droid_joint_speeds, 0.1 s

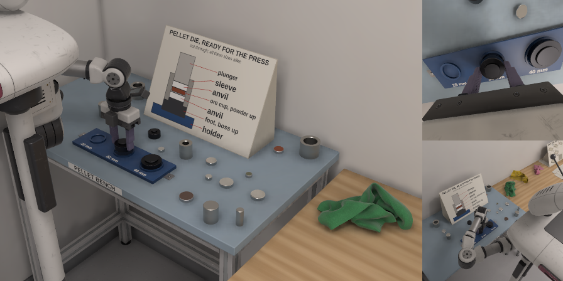R joints -79 94 90 140 88 87 119, 552 53 46, 0 1 -100, 1 -100 -1, 50. Torso joints 631. Base. Camera -449 -1058 992, 66 52 -54, 62 -79 0

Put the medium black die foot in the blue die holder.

[-0.02, -0.03, 0.07, 0.01, 0.08, -0.03, 0.01, 0.64, 0.000, 0.000, 0.000, 0.00]
